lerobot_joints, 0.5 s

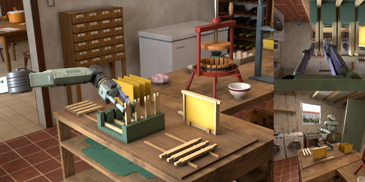R joints 59 107 -97 95 -138 91 -80, 856 -304 987, 44 -80 -42, 88 48 0, 29. Torso joints 615. Base. Camera 645 -1891 1583, 16 94 -31, 98 -18 -5
{"j1.pos": 59.2, "j2.pos": 107.0, "j3.pos": -97.3, "j4.pos": 95.2, "j5.pos": -138.2, "j6.pos": 90.9, "j7.pos": -79.9, "grip.pos": 24, "t1.pos": 614.8, "forward.pos": 0.0, "left.pos": 0.0, "turn_left.pos": 0.0}

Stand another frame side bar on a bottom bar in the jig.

{"j1.pos": 59.5, "j2.pos": 109.2, "j3.pos": -95.4, "j4.pos": 94.3, "j5.pos": -135.9, "j6.pos": 90.9, "j7.pos": -82.1, "grip.pos": 24, "t1.pos": 614.8, "forward.pos": 0.1, "left.pos": -0.2, "turn_left.pos": 0.0}
